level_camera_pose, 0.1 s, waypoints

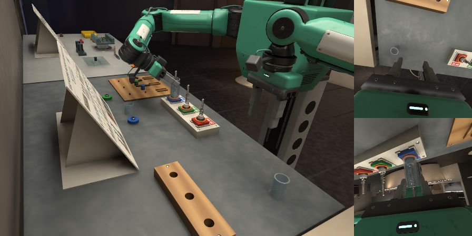R 16 347 942, 80 58 19, -23 0 97, 37. L 228 269 531, 0 100 0, -47 0 88, 57. Base. Camera 453, 3 48 88, 100 -7 0
R504587486580558519477500597037 L557567383500600500453500588057 B500500500

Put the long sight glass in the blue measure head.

R504587486579558519477500597049 L557567383500600501453499588057
